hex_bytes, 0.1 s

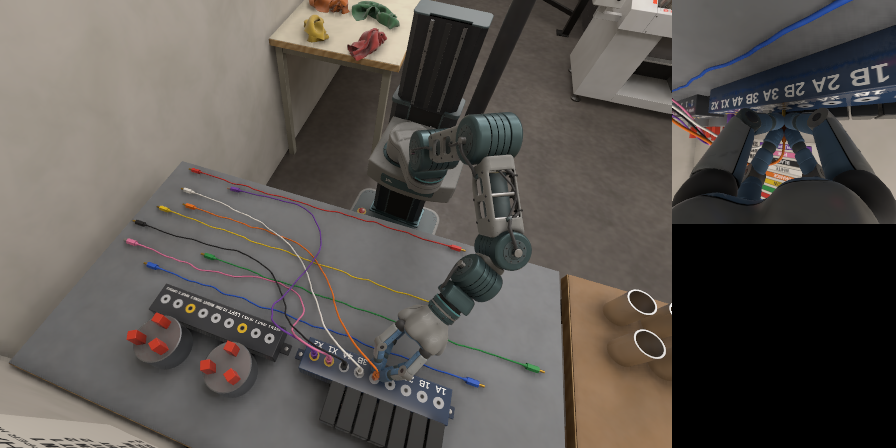R 112 723 132, -65 56 -52, 14 -59 -80, 8, tips 0 -12 158, 13 0 158, 0 14 159, -14 0 158. Base. Camera 806, 2 83 56, 100 -2 0

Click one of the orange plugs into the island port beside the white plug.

8087F6807800800800FFF8008008008008008008007F37F980C8007F3800800800
